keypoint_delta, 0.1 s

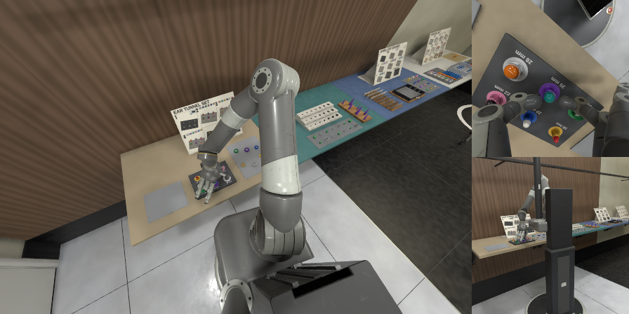R -125 832 405, -1 100 -2, -47 -2 -88, 28, tips 0 -27 158, 30 121 160, 0 25 160, -30 122 160. Base. Camera 871, 0 82 57, 100 0 0

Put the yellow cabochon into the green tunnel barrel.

R500491500502501504497501496t500500500i500503497m500500500r500503497
